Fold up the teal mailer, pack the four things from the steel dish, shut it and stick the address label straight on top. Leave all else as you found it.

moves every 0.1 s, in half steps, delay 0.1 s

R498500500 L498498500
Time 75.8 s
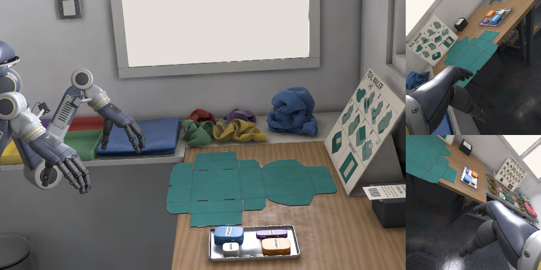C520 R400657608500600500595500470096t515488623i521606624m504606625r487607622l472604602e337671602 L422669699500600500405500530096t515512623i521394624m504394625r487393622l472396602e363678681

E490501
E465504
R497498497 E433507
E407510
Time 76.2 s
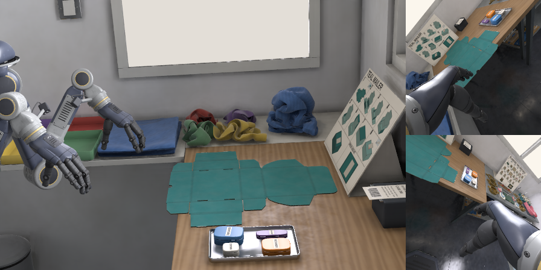C520 R400657609500600500595500470096t515488623i521606624m504606625r487607622l472604602e337671602 L422669699500600500405500530096t515512623i521394624m504394625r487393622l472396602e364678682

E399511
E412510
E443506
hold
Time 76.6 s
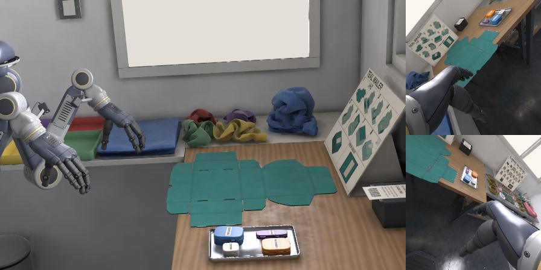C520 R400657608500600500595500470096t515488623i521606624m504606625r487607622l472604602e337671602 L422669699500600500405500530096t515512623i521394624m504394625r487393622l472396602e364678682

hold
hold
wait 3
R497498499
R497490499e500490500 L497490499e499492498
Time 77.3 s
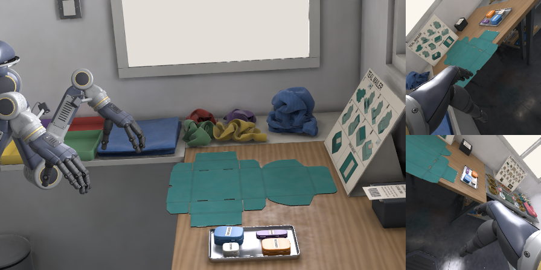C520 R400657608500600500595500470096t515488623i521606624m504606625r487607622l472604602e337671602 L422669699500600500405500530096t515512623i521394624m504394625r487393622l472396602e364678682

R497474499e500476500 L497474499e499476498
R497460499e500462500 L497460499e500462500
R497456499e500458500 L497454499e500458500
R497462499e497460499 L497460499e497460499
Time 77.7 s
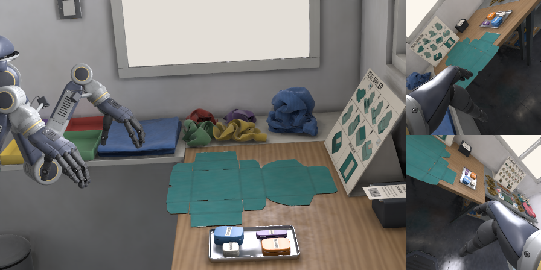C520 R400652608500600500595500470096t515488623i521606624m504606625r487607622l472604602e337666603 L422664699500600500405500530096t515512623i521394624m504394625r487393622l472396602e364674682

R497474499e497472497 L497472499e496472499
Le497490499
hold
hold
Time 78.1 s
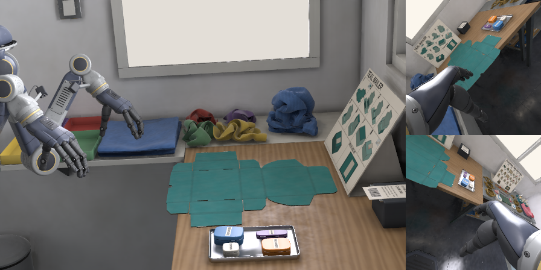C520 R400646608500600500595500470096t515488623i521606624m504606625r487607622l472604602e337660602 L422658699500600500405500531096t515512623i521394624m504394625r487393622l472396602e363667681

hold
hold
B501501501
B504506504
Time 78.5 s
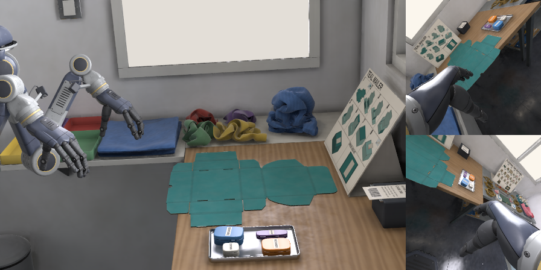C520 R400646608500600500595500470096t515488623i521606624m504606625r487607622l472604602e337660602 L422658699500600500405500530096t515512623i521394624m504394625r487393622l472396602e363667682

B509515509
B514525514
B519533519
B523541523
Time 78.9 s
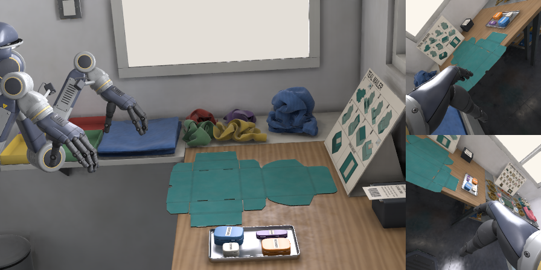C520 R407646617500600500596500473096t515488623i521606624m504606625r487607622l472604602e343660608 L426657708500600500404500527096t515512623i521394624m504394625r487393622l472396602e367667688

B527547527
B530552530
B531555532
B531556533
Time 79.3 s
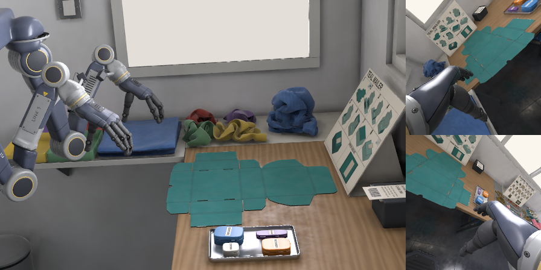C520 R426646643500600500598500481096t515488623i521606624m504606625r487607622l472604602e361660626 L437658735500600500402500519096t515512623i521394624m504394625r487393622l472396602e379667708

B531556533
B531555532
L496498497 B529552530
B526546527
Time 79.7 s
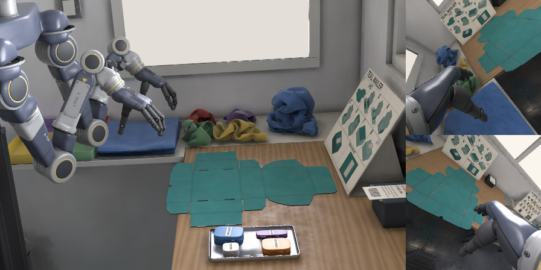C520 R444646674500600500600500491096t515488623i521606624m504606625r487607622l472604602e382660651 L446658767500600500400500509096t515512623i521394624m504394625r487393622l472396602e391667735

B523540523
B519532519
R496498494 B514524514
B509515509
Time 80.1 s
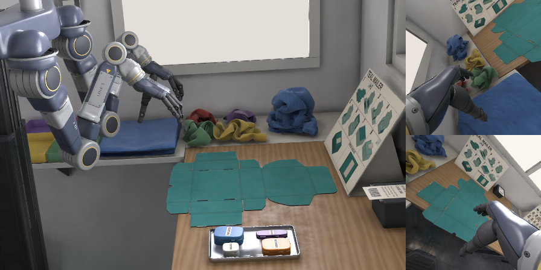C520 R455646697500600499600500498096t515488623i521606624m504606625r487607622l472604602e395660671 L450658789500600500400500502096t515512623i521394624m504394625r487393622l472396602e398667754

hold
hold
hold
hold
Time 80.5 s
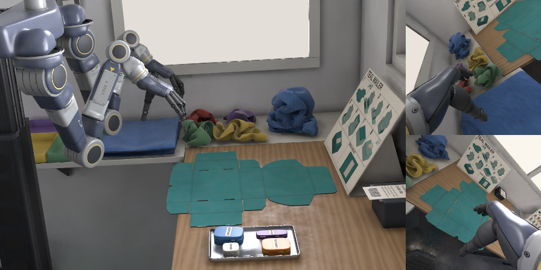C520 R456646699500600500600500499096t515488623i521606624m504606625r487607622l472604602e398660675 L450658792500600500400500501096t515512623i521394624m504394625r487393622l472396602e400667759

hold
hold
hold
hold
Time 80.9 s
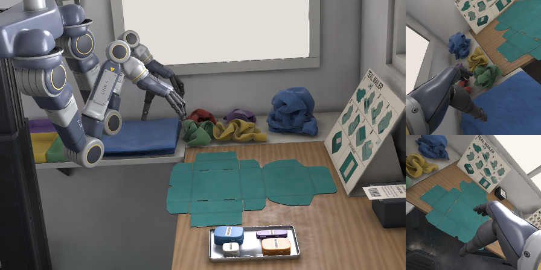C520 R456646700500600500600500499096t515488623i521606624m504606625r487607622l472604602e398660675 L451658792500600500400500501096t515512623i521394624m504394625r487393622l472396602e400667759

hold
Rm500499500
Ri498500500m500485500r500492501l500499501
Ri496500500m500453485r500462496l502480507
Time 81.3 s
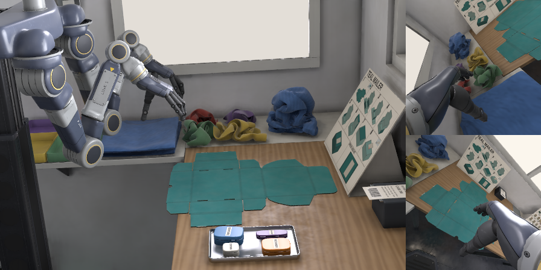C520 R456646699500600500600500499096t515488623i521606624m504606625r487607622l472604602e398660675 L451658792500600500400500501096t515512623i521394624m504394625r487393622l472396602e400667759

Ri495500500m501445465r502437471l505448498
Rm502459453r502447450l507438471
Ri498500500m502483465r502475452l505460452 L498498498
Rr501496474l502487464
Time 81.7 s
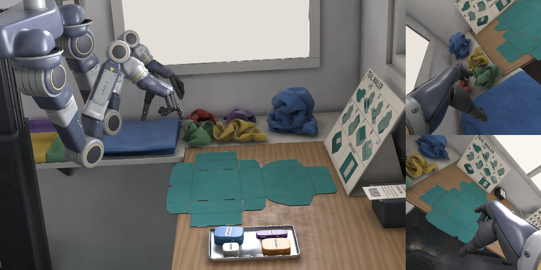C520 R456646699500600500600500499072t515488623i516604624m505546584r489540583l478542588e398660675 L451658792500600500400500501096t515512623i521394624m504394625r487393622l472396602e400667759

Rl500500483
Rr500500498
Rm500500499r500500498l500501497
R500498498500498500500
R502496500500496498500
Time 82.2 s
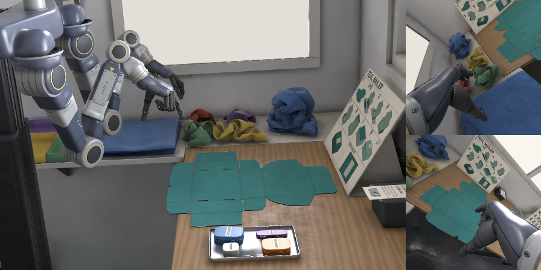C520 R456646700500600500600500499072t515488623i515605624m506543575r490540567l478538561e398660675 L451658792500600500400500501096t515512623i521394624m504394625r487393622l472396602e400667759

R504494500498492498500
R506494500496490496500e514500494
R510492502496488496500
R512492500496484494500e520500492
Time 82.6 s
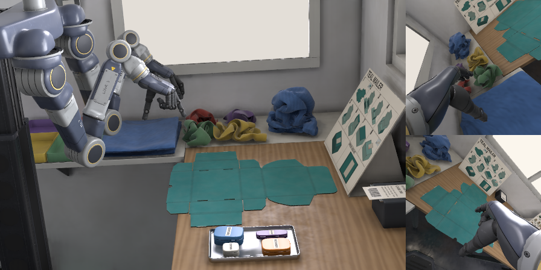C520 R457645700501600499600499503072t515488623i515606624m506543574r490540566l478539560e399660675 L451658792500600500400500501096t515512623i521394624m504394625r487393622l472396602e400667759

R514490500496480494500e524500488
R516488500492478492500e526500486
R518486500490476490500e528498486
R520488500490472490500e530498482
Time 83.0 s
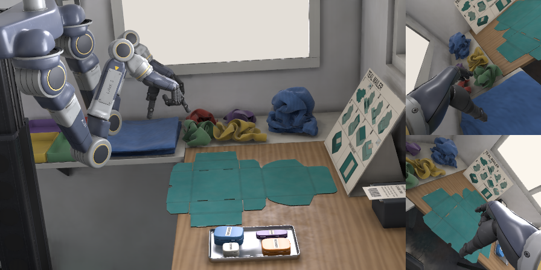C520 R461643700507600494598494519072t515488623i515606624m506543574r490540566l478539560e404660673 L451658792500600500400500501096t515512623i521394624m504394625r487393622l472396602e400667759

R522488500488470490500e532498480
R522488498486470488500e534498476
R522488494484468488500e534498472
R522490492482464488500e534498468
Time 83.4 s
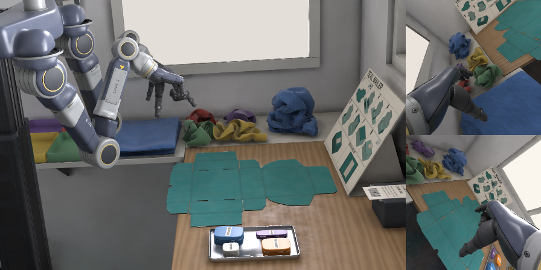C520 R466640700515598488592490538072t515488623i515606624m506543574r490540566l478539560e411660668 L451658792500600500400500501096t515512623i521394624m504394625r487393622l472396602e400668759

R522492492480462488500e534498464
R522496490478462488500e534498458
R522498488476462488500e532498454
R520504486476460488500e530498450
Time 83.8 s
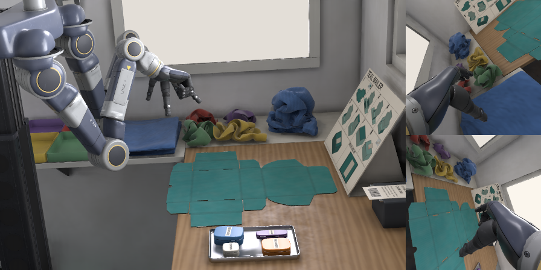C520 R473638699531593478574491566072t515488623i515606624m506543574r490540566l478539560e419659660 L451658792500600500400500501096t515512623i521394624m504394625r487393622l472396602e400667759

R516508484474458488500e526498446
R514514480472458490500e524496442
R514518476472458492500e520494438
R512522472474460494500e514494436
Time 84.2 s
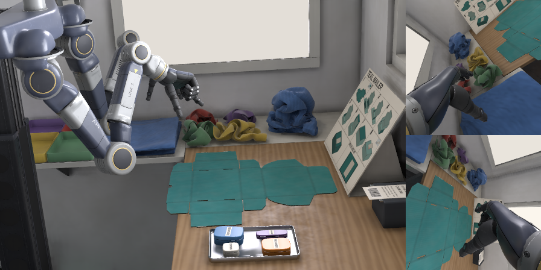C520 R478640695546584471549503587072t515488623i515606624m506543574r490540566l478539560e425658648 L451658792500600500400500501096t515512623i521394624m504394625r487393622l472396602e400667759

R510524468476462496500e508494434
R506526462478466496500e504494432
R504528456480470498500e498496430
R502528454484474500500e492494432
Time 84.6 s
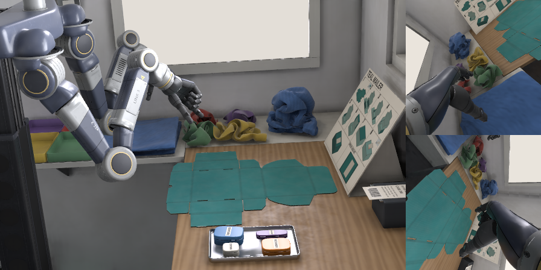C520 R481645688558576471523519595072t515488623i515606624m506543574r490540566l478539560e427657634 L451658792500600500400500501096t515512623i521394624m504394625r487393622l472396602e400667759

R500528452486478500500e486494432
R496528450490482502500e480494434
R492528448492484504500e474494436
R486530450494484506500e468492438
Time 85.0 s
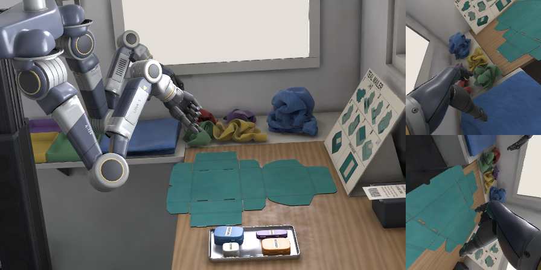C520 R481652678563573473506530595072t515488623i515606624m506543574r490540566l478539560e423656619 L451658792500600500400500501096t515512623i521394624m504394625r487393622l472396602e400668759

R480532452494484506500e462492442
R478532454496486508500e460494446
R474532458498488508500e456494450
R470530460500490508500e454492454
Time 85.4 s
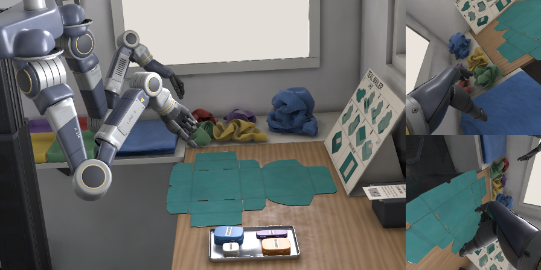C520 R478658669563574477494534594072t515488623i515606624m506543574r490540566l478539560e415655606 L451658792500600500400500501096t515512623i521394624m504394625r487393622l472396602e400667759

R468528462502492510500e452492460
R466526466504492510500e450494466
R466522470506494508500e448494470
R466518474508498508500e450494474
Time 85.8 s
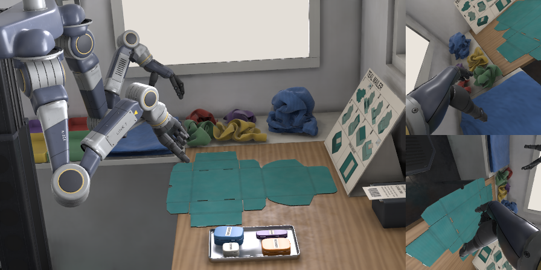C520 R471666660559579483484532593072t515488623i515606624m506543574r490540566l478539560e403653597 L451658792500600500400500501096t515512623i521394624m504394625r487393622l472396602e400667759

R468516478508500508500e452494478
R468514482508500506500e452494484
R470510484510502506500e452496488
R472508486510502506500e456496490
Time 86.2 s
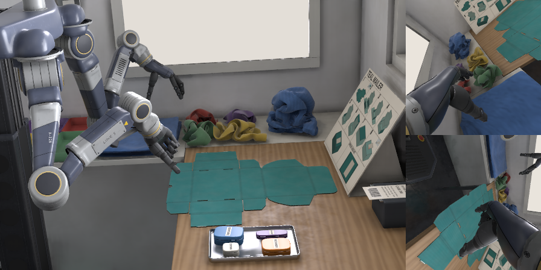C520 R464670655555583489481525595072t515488623i515606624m506543574r490540566l478539560e392652592 L451658792500600500400500501096t515512623i521394624m504394625r487393622l472396602e400667759

R474506488510502504500e458496494
R476506490508504504500e460496496
R478504494508504504500e466496498
R480502496508504504500e470498500
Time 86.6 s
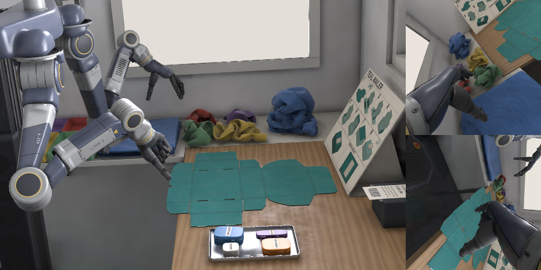C520 R458672653552585494483517597072t515488623i515606624m506543574r490540566l478539560e382651591 L451658792500600500400500501096t515512623i521394624m504394625r487393622l472396602e400667759

R482500496508504502500e472498500
R484500498506502502500
R488500498504502502500
R490500498504502500500
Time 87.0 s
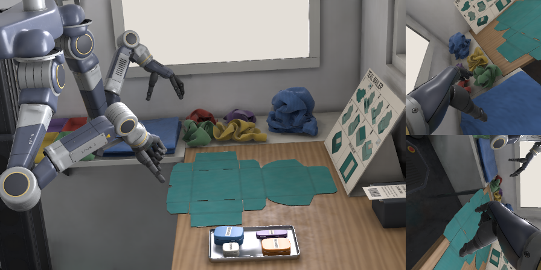C520 R454672652551586497485512598072t515488623i515606624m506543574r490540566l478539560e375651591 L451658792500600500400500501096t515512623i521394624m504394625r487393622l472396602e400667759

R492500500504502500500
R494498500
hold
hold
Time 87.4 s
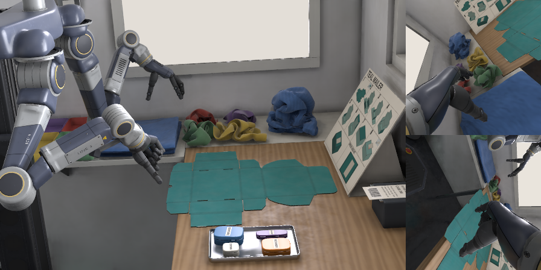C520 R453672652550586499486509599072t515488623i515606624m506543574r490540566l478539560e372651591 L451658792500600500400500501096t515512623i521394624m504394625r487393622l472396602e400667759

hold
L512508466500516500500t500496501i500505501m500505500r500505500l500503502
L528514432500532500500
L532516420500536500500t500496501i500506501m500505500r500505500l500503502
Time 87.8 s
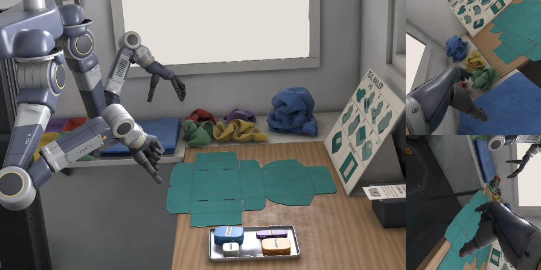C520 R453672652550587499486509599072t515488623i515606624m506543574r490540566l478539560e372651591 L453659787500600500400500510096t515510624i521398625m504396625r488396622l472397603e399668758

L532516420500536500500t500495501i500502500m500501500r500504500l500503502
R498500500 L534516422500538498500t500486502i500506501m500503500
R498500500 L534514424498538498500t500495501i500502500m500502500
L534516424498536500500t500489501i500506501m500504500
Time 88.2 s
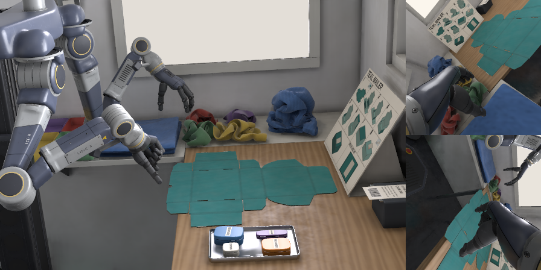C520 R453672652550587499486509599072t515488623i515606624m506543574r490540566l478539560e372651591 L461663769500600500407500538083t515500626i521404626m504400625r488401622l472402606e398669754

L534518424500536498500t500506498i500497499m500501500
L534516422500536498500
L532514422498536500500t500508499m500499500
L532514422498538498500i500499500
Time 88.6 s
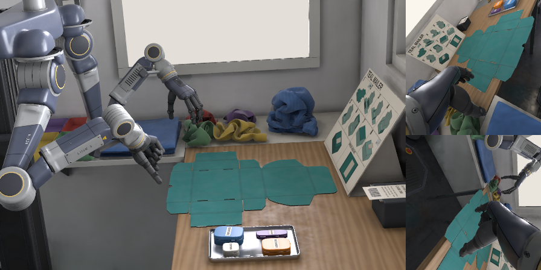C520 R453672652550587499487509599072t515488623i515606624m506543574r490540566l478539560e372651591 L468667752500600500421500562086t515503624i521402625m504402625r488401622l472402606e399669753

L534516424500538498500
L536516424500536498500
L536516426498536498500
L534516426498536500500
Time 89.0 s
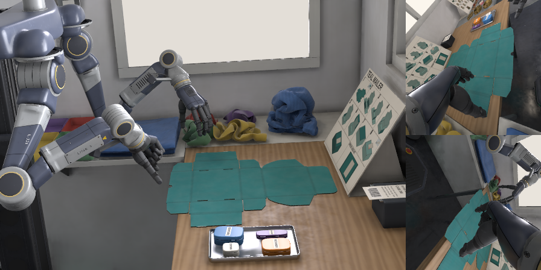C520 R453672652550587499487509599072t515488623i515606624m506543574r490540566l478539560e372651591 L476671735500600500442500582088t515505625i521402625m504402625r488401622l472402606e405667753

L534516426500536500500
L534516428500536498500
L532516428498536498500
L532514424498536498500
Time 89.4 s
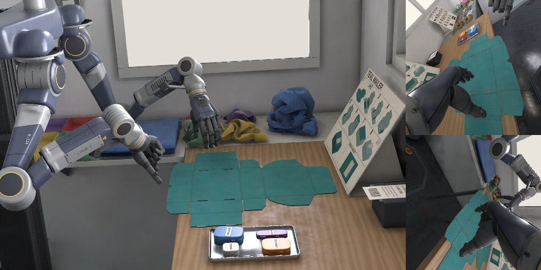C520 R453672652550587499487509599072t515488623i515606624m506543574r490540566l478539560e372651591 L484675718500600500468500595088t515505625i521402625m504402625r488401622l472402606e414664754

L534514422498536498500
L534514424498536498500
L532512430498534498500
L520506458500522498500
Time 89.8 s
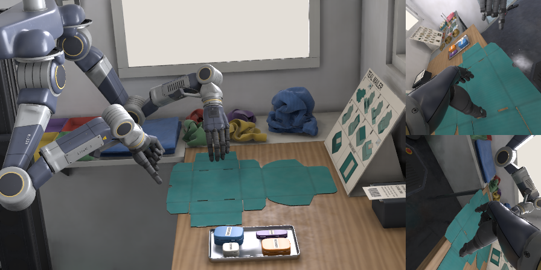C520 R453672652550587499487509599072t515488623i515606624m506543574r490540566l478539560e372651591 L492678701500600500495500600088t515505625i521402625m504402625r488401622l472402606e427658751

hold
L498498502
L498498504498498500500
hold
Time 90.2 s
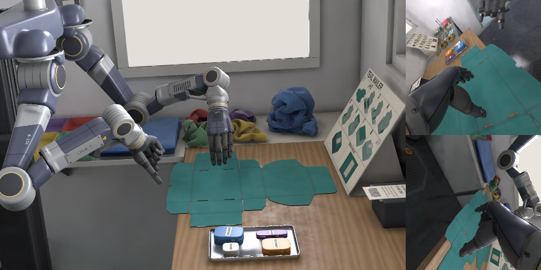C520 R453672652550587499486509599072t515488623i515606624m506543574r490540566l478539560e372651591 L494679697501600500502500600088t515505625i521402625m504402625r488401622l472402606e431655749

hold
Le506494518
Le510488534
Le510486538
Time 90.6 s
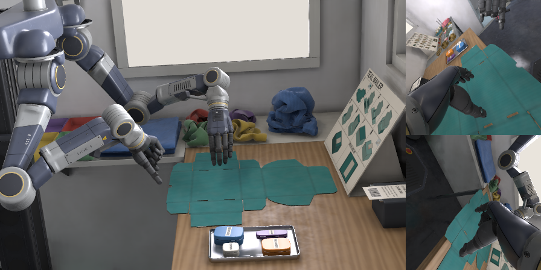C520 R453672652550587499486509599072t515488623i515606624m506543574r490540566l478539560e372651591 L494679697500600499501501600088t515505625i521402625m504402625r488401622l472402606e432654750

Le510486536
Le512484536
Le512480536
Le512478534
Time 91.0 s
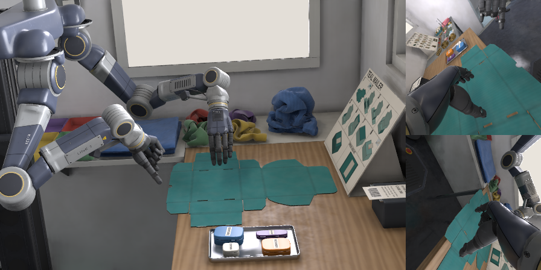C520 R453672652550587499487509599072t515488623i515606624m506543574r490540566l478539560e372651591 L494679697500600500501500600088t515505625i521402625m504402625r488401622l472402606e434651758

hold
hold
hold
R498544502502500500500e488480480 L496530500
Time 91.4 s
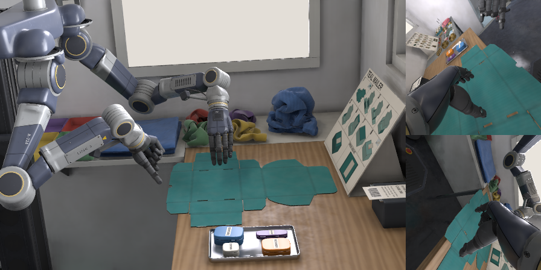C520 R453672652550587499486509599072t515488623i515606624m506543574r490540566l478539560e372650591 L494679697500600499501501600088t515505625i521402625m504402625r488401622l472402606e436648763

R496588502e482456458 L494560500
R496598500e500450452 L496570500500502500500
R500592500e522456458 L500564500
R506580500e536466466 L500546502
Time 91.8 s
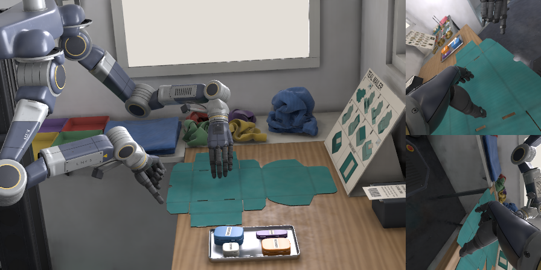C520 R453690652550587499487508599072t515488623i515606624m506543574r490540566l478539560e370643584 L494691697500600499502501600088t515505625i521402625m504402625r488401622l472402606e433651762

R512564500e536486482 L500528504
R516538500 L500518502
R520512502 L498518502
R514500502 L498520502
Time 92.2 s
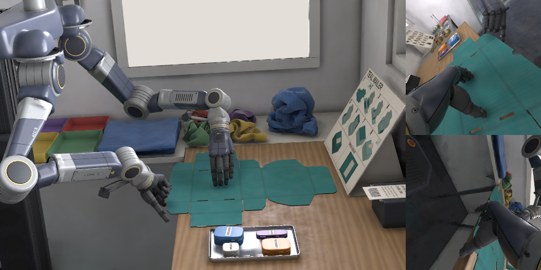C520 R456701652550587500486508599072t515488623i515606624m506543574r490540566l478539560e377640580 L494696697501600498502501600089t515506624i521402625m505402625r488401622l472402606e432653761

Lm499499501
hold
Lt499498500
R502498500 Lt499497500m498498502
R506492500 Lm498497502
R510484500
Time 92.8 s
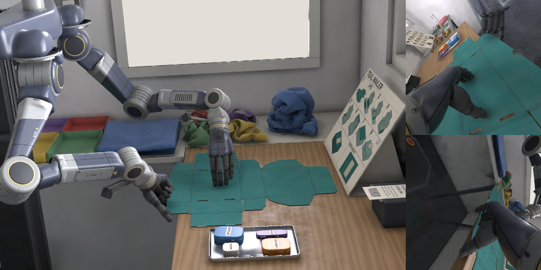C520 R457701652550587500487508599072t515488623i515606624m506543574r490540566l478539560e379640581 L494696697501600498502501600090t516507624i521402625m505403624r488401622l472402606e432653761

R512474498
R512466498498500500500 Lt499496501
R518458498 Lm498497501
R526454500500500500500i497499500 Lt498496501
